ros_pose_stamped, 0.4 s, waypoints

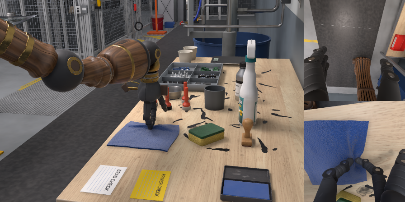R 623 -516 920, 1 0 -100, 100 -3 1, 3, tips 0 -11 146, 23 103 129, 0 9 147, -23 103 129. L 699 238 1090, 0 0 -100, 0 -100 0, 126, tips 0 76 145, 23 -74 147, 0 -74 147, -23 -74 147. Camera -415 -804 1378, 91 25 -33, 25 -97 -4
right_pose: {position: {x: 0.6228, y: -0.5156, z: 0.9204}, orientation: {x: 0.717, y: 0.697, z: 0.001, w: 0.002}}
right_gripper: {position: 0.0026}
right_thumb: {thumb_x: 0.0000, thumb_y: -0.0109, thumb_z: 0.1455}
right_index: {index_x: 0.0230, index_y: 0.1029, index_z: 0.1289}
right_middle: {middle_x: 0.0000, middle_y: 0.0094, middle_z: 0.1471}
right_ring: {ring_x: -0.0230, ring_y: 0.1029, ring_z: 0.1289}
left_pose: {position: {x: 0.6986, y: 0.2381, z: 1.0897}, orientation: {x: 1.000, y: 0.000, z: 0.000, w: 0.001}}
left_gripper: {position: 0.1261}
left_thumb: {thumb_x: 0.0000, thumb_y: 0.0758, thumb_z: 0.1449}
left_index: {index_x: 0.0230, index_y: -0.0741, index_z: 0.1465}
left_middle: {middle_x: 0.0000, middle_y: -0.0741, middle_z: 0.1465}
left_ring: {ring_x: -0.0230, ring_y: -0.0741, ring_z: 0.1465}

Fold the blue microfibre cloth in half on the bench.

right_pose: {position: {x: 0.6224, y: -0.5154, z: 0.9157}, orientation: {x: 0.716, y: 0.698, z: 0.003, w: 0.002}}
right_gripper: {position: 0.0000}
right_thumb: {thumb_x: 0.0000, thumb_y: 0.0081, thumb_z: 0.1363}
right_index: {index_x: 0.0230, index_y: 0.0958, index_z: 0.1351}
right_middle: {middle_x: 0.0000, middle_y: -0.0171, middle_z: 0.1321}
right_ring: {ring_x: -0.0230, ring_y: 0.0958, ring_z: 0.1351}
left_pose: {position: {x: 0.6986, y: 0.2374, z: 1.0887}, orientation: {x: 1.000, y: 0.001, z: 0.000, w: 0.000}}
